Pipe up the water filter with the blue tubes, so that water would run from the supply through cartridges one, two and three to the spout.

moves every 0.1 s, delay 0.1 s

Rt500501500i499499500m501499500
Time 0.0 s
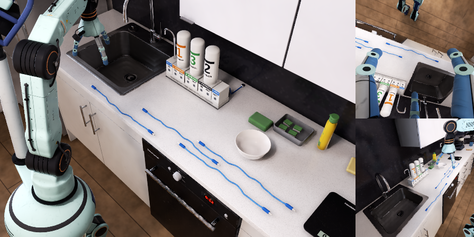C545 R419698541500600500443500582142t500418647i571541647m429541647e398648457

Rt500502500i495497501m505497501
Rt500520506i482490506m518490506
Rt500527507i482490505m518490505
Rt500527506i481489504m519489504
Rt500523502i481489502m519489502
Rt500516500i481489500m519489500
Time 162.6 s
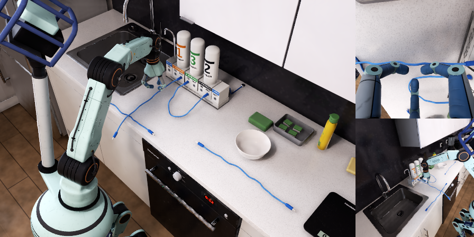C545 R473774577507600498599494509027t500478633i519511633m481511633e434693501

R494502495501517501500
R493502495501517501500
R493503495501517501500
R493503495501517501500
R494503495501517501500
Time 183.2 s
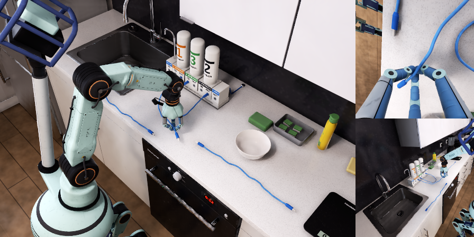C545 R494781517501600498584500554000t500494645i506504645m494504645e429681473

R501494507499484500500
R500494508499484500500
R499495508499484499500
R499496508499484499500
R499496508499483499500
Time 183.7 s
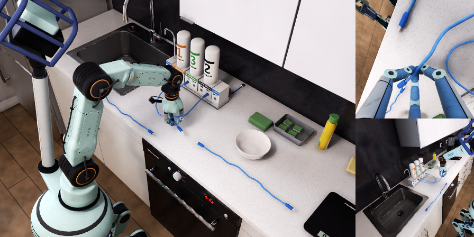C545 R494778521503600496564501577000t500494645i506504645m494504645e429681474

R500496509499483499500
R500496509499484499500
R499497510500484499500
R500497510500484499500
R501497510500484499500
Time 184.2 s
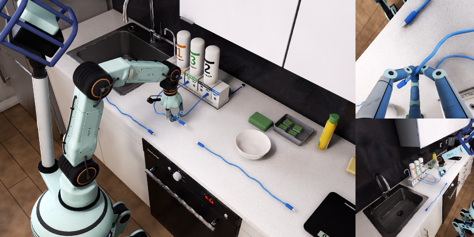C545 R493776526506600496537501593000t500494645i506504645m494504645e429682475

R502497510499483499500
R502497510499484498500
R502498510500484498500
R502498510500484499500
R502498511499483499500
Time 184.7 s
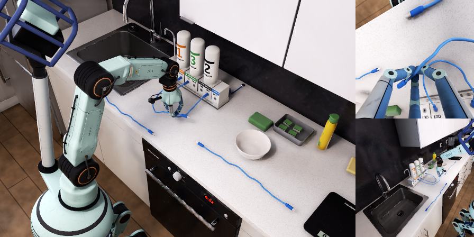C545 R495774532510600498508502600000t500494645i506505645m494504645e430682477

R502498511499483499500
R502498511500484499500
R502499511500484499500
R502500512500484499500
R503500512500484498500
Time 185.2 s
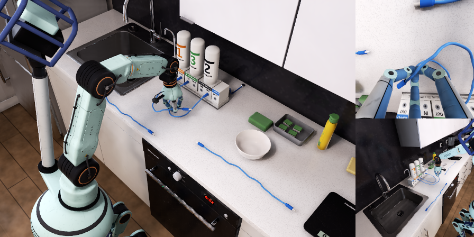C545 R496773538512599500477503597000t500494645i506505645m494504645e432683479

R504500512500483498500
R505500512500483499500
R506501513501484499500
R506502513501484499500
R507503513501484499500
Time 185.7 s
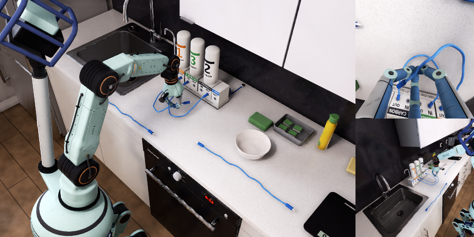C545 R499774545514599504448504585000t500494645i505505645m494504645e434685482

R508503514501484498500
R509504514500484498500
R509504514500483499500
R510505515501484499500
R512505515501485499500
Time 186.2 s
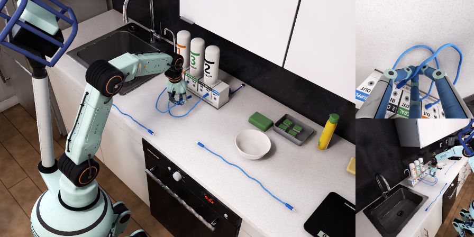C545 R503776552514599509425505566000t500494645i505505645m494504645e438688487

R514509515501488499500
R514513515501492499500
R512512512501494499500
R510509509500496499500
R506504505500498500500
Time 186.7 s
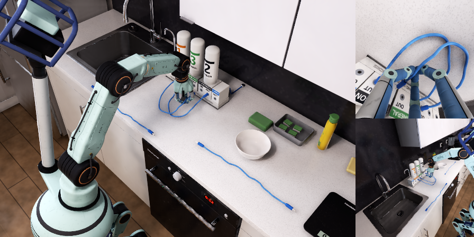C545 R510781560513598512414505551000t500494645i505505645m494504645e445694493

hold
hold
R499500500
hold
hold
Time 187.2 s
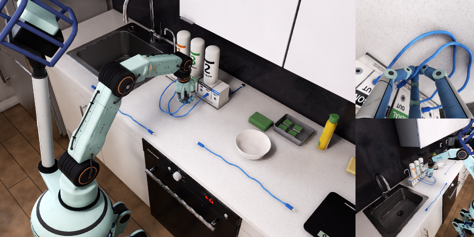C545 R511782561513598512414505550000t500494645i505505645m494504645e445695493

hold
R502499502500501500500
R504498503500502500500
R505499504499502500500
R505499504499502501500
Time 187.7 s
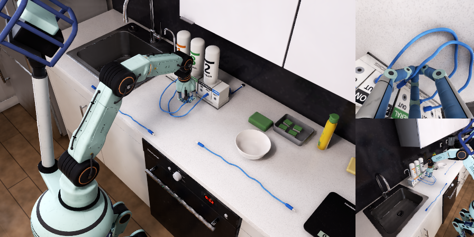C545 R512781562513598511415505552000t500494645i505505645m494504645e446696494

R505499504500502501500
R505499503500502500500
R504499502499502500500
R504499503499502500500
hold
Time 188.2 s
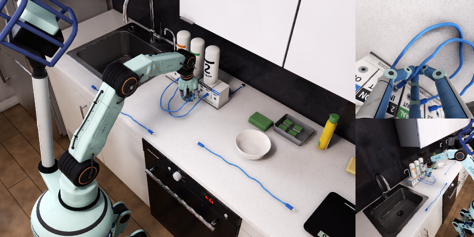C545 R515781563513599510417505555000t500494645i505505645m494504645e448698497

hold
hold
R500500501
R500501502
R500501502
R501500502
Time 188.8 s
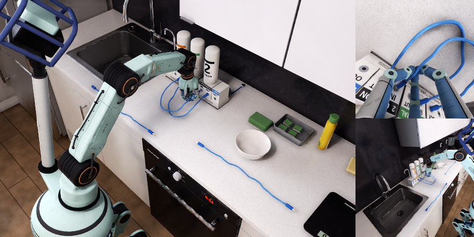C545 R515781564513599510417505556000t500494645i505505645m494504645e449699497

R502500502
R503500502
R503500503
R503501504
R503501503
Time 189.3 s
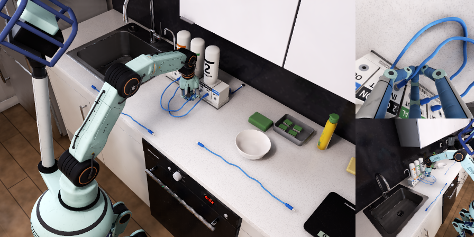C545 R516781565513599510417505556000t500495645i505504645m494504645e450700498

R503500503
R502500502
hold
hold
hold
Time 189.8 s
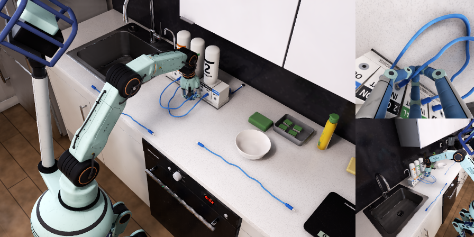C545 R517781566513599510417505556000t500495645i505504645m496504644e450701499

hold
R501500500502502499500
R500500500503503498500
R500500500503503498500
R500500501503503497500
R500500500502503497500
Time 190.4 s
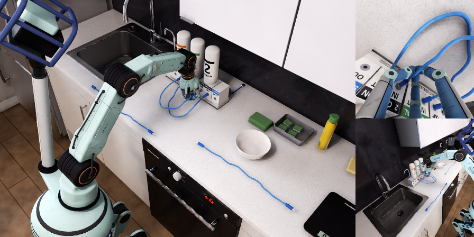C545 R517781566516598513419505559000t500495645i505504645m496504644e448698497

R499500500502503497500
R500500500
hold
hold
hold
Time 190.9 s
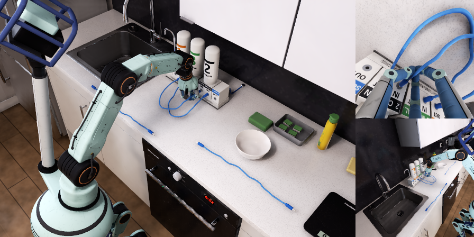C545 R517781566519597515422507562000t500495645i505504645m496504644e447697496

R501500501501501500500
R502500501501501499500
R502500501501500499500
R501500501501500499500
R501500501501501499500
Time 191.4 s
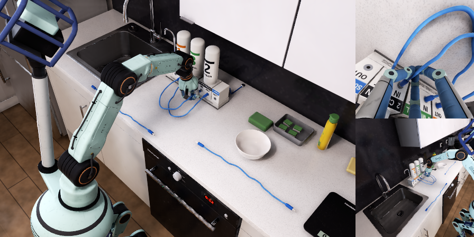C545 R517781566521596516422506562000t500495645i505504645m495504644e447697495

R501500502501501498500
R502500502502500498500
hold
hold
R500500501500501500500
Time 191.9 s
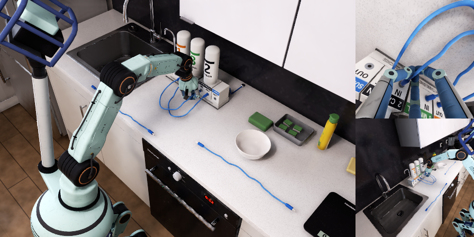C545 R518781567523596518423507563000t500495645i505504645m495504644e446696495

R500500501
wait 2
Rt500492502i506503501m493503502
Ri505502500
hold
Ri505502500
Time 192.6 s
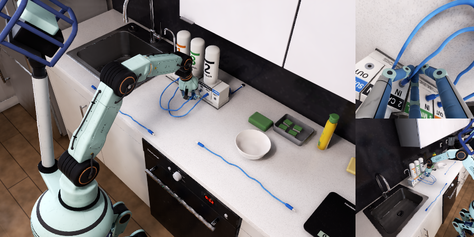C545 R518781567523596518423507564006t500488647i509505645m490506646e446696495

Ri505503501
Ri506503501
Ri506504501
Ri506504501
Ri506504501
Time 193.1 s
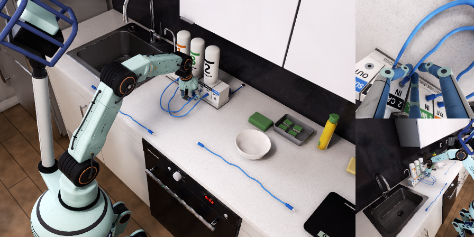C545 R518781567523596518423507564014t500487647i516509646m488507646e446696495

Ri506504501
hold
hold
R500499500500498500500i501500500
R501498500500496499500
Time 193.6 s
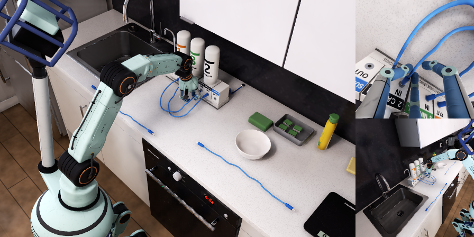C545 R518781567523596518423507563019t500487647i523513647m488507646e446696495

R501498501499493499500
R500498501499492499500
R501497501499490499500
R502497501498489499500
R502497501498490498500
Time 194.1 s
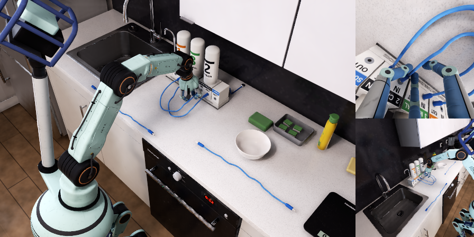C545 R518779567522596520415509551019t500487647i523513647m488507646e447696495

R501498501499491498500
R500498500499493499500
R501498500499495500500
R501499501500497500500
hold
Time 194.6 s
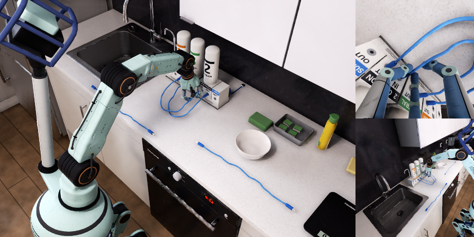C545 R519778567521596520409512539020t500487647i523513647m488507646e447696495

hold
R500501500
R500502501
R501502502
R502500503
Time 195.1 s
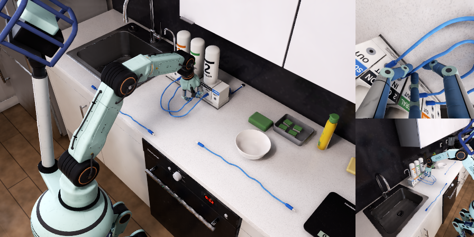C545 R519779568521595521409512539020t500487647i523513647m488507646e447697495

R502500503
R502500502
R502500502
R503499502
R503500503t500500499m499500501
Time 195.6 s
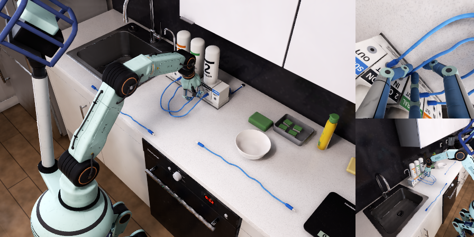C545 R520779569521596521409512539020t500486647i523513647m489507646e448698496

R503500503
R502500502t500500498m499499501
Rm499497500
Rt500501499m500496499
Rt500502500m501496499
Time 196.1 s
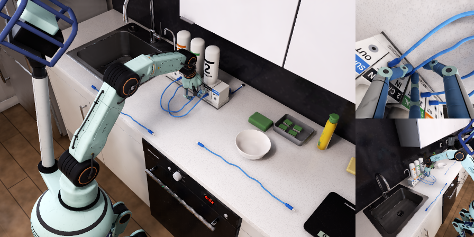C545 R521779570521596521409512539021t500485646i523513647m487507647e449698496

Rt500509500m510492496
Rt500512500m512492495
Rt500512499
Rt500515496m510491494
R500501501t500520491
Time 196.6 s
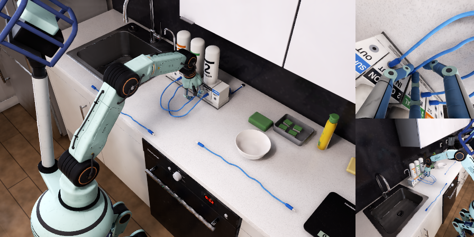C545 R521779570521595521409512539018t500490649i523514647m489508648e448698496

Rt500524487
Rt500523483
hold
hold
hold
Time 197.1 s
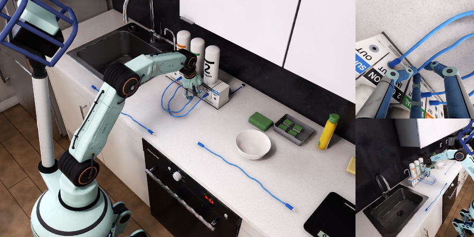C545 R521779570521595521409512539016t500498644i523517647m488513649e449698497

hold
Rt500487501m490495499
Rt500490499m486492499
Rt500491498m485492498
Rt500488499m491495497
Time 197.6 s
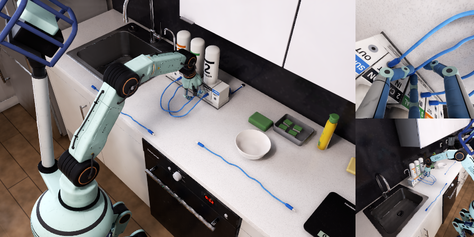C545 R521779570521595521409512539027t500488643i524514647m477505648e449698497

Rt500487502m505502499
Rt500489505m510504500
Rt500500504
Rt500506502m506502500
hold
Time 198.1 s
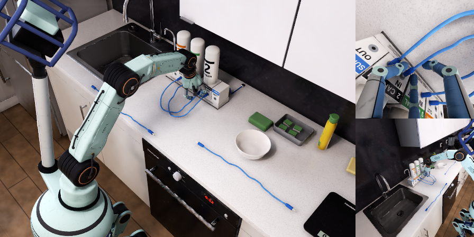C545 R521779570521595521409512539028t500479647i523513647m484508647e449699497

hold
R500500500501501500500
R499501500501503500500
R499501499502505501500
R498501498503506501500
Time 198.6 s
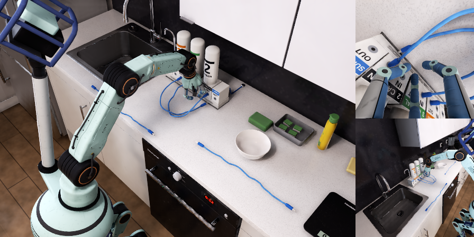C545 R521779570522595522410511543025t500482647i523513647m485509647e448698496

R498502496504507501500
R498501496504507501500
R498502496504507501500
R498501496503507501500
R497501496503506501500
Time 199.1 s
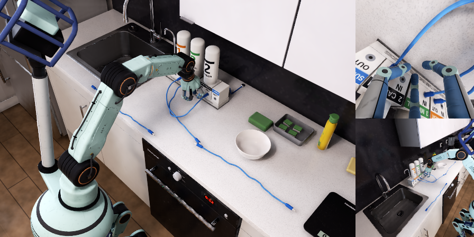C545 R520780568523594525416506555025t500482647i523513647m485509647e446695493

R496502497503505501500
R498502498502504501500
R499501498501503501500
hold
R499500499
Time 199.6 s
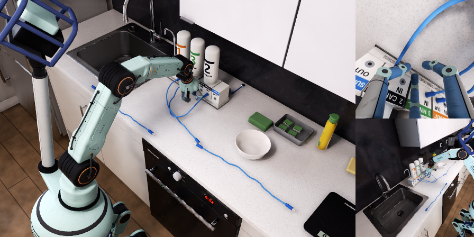C545 R519781567524593527420503560025t500482647i523513647m485509647e445694492

hold
R500500500
R500499500t500490499i509505496m499500492
R498494498t500488493i504503486m499501486
R496488495500501500500t500488487
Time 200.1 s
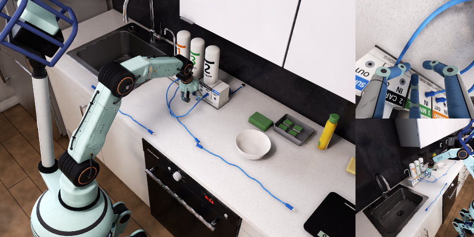C545 R518780566524593527420503560032t500475645i527515642m486508640e445694492

R494485493500505501500t500493488i498499491
R494486491499509501500t500501492i494496497m498501498
R495487489498513502500
R496487488498516503500t500504499
R498489487498517503500t500505500i495497500
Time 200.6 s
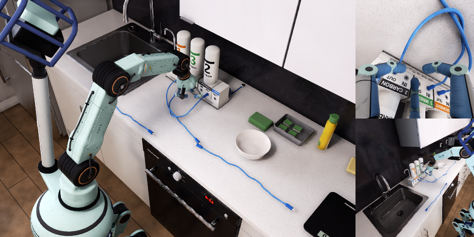C545 R515772561525594521433502574031t500473633i521512633m484509633e441690488

R498492486497517502500t500508500i496498500
R498496486498517503500t500506500
R497499486499516503500t500501499i498499499m501499499
R497500485499516503500t500502498i494497497m505497497
R498500485500517504500t500501499i498499499m502499499
